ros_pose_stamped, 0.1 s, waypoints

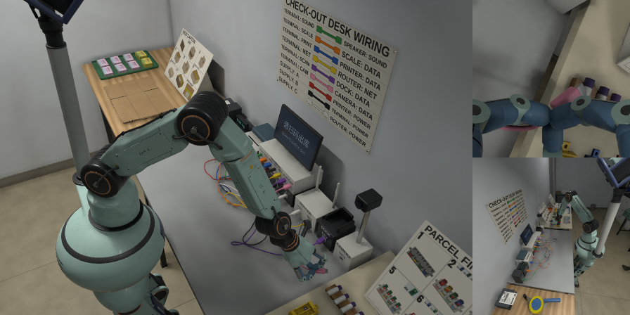R 457 -411 98, 48 -26 -84, -6 -96 26, 1, tips 0 -9 132, 6 3 130, -7 6 133. Base. Camera -78 -919 1112, 36 68 -63, 88 -47 0
pose: {position: {x: 0.4569, y: -0.4106, z: 0.0975}, orientation: {x: 0.959, y: 0.002, z: 0.248, w: 0.137}}
gripper: {position: 0.0009}
thumb: {thumb_x: 0.0000, thumb_y: -0.0089, thumb_z: 0.1325}
index: {index_x: 0.0063, index_y: 0.0035, index_z: 0.1296}
middle: {middle_x: -0.0073, middle_y: 0.0057, middle_z: 0.1329}
base: {forward: 0.0000, left: 0.0000, turn_left: 0.000}

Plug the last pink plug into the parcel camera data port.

pose: {position: {x: 0.4678, y: -0.4031, z: 0.0919}, orientation: {x: 0.958, y: 0.043, z: 0.256, w: 0.123}}
gripper: {position: 0.0000}
thumb: {thumb_x: 0.0000, thumb_y: -0.0039, thumb_z: 0.1292}
index: {index_x: 0.0013, index_y: 0.0005, index_z: 0.1265}
middle: {middle_x: 0.0016, middle_y: -0.0013, middle_z: 0.1259}
base: {forward: 0.0004, left: 0.0000, turn_left: 0.000}
